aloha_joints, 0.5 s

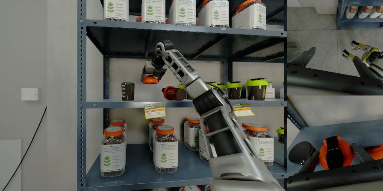R joints 153 55 -99 61 -111 94 22, 450 -542 1416, 71 -45 -54, -53 -85 0, 93. L joints 150 45 -97 75 -48 112 -14, 369 232 1330, 21 -29 -93, -86 -51 -4, 110. Torso joints 373. Camera 98 -68 1320, 65 -76 0, -76 -65 0
[2.615, 0.785, -1.699, 1.313, -0.832, 1.955, -0.250, 1.00, 2.669, 0.964, -1.731, 1.063, -1.941, 1.644, 0.393, 0.85, 0.373]

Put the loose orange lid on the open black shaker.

[2.615, 0.785, -1.699, 1.313, -0.831, 1.955, -0.250, 1.00, 2.703, 0.916, -1.684, 0.953, -1.873, 1.664, 0.249, 0.76, 0.373]
